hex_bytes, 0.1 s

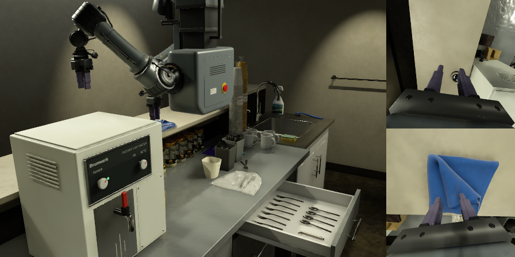R -218 465 1861, 0 100 0, 37 0 93, 42. L -499 235 1571, 0 100 0, 80 0 -60, 36. Base. Camera 1667, 0 27 96, 100 2 0

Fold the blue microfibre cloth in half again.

8018088538028017F08CA8008008008008008009D9800800800
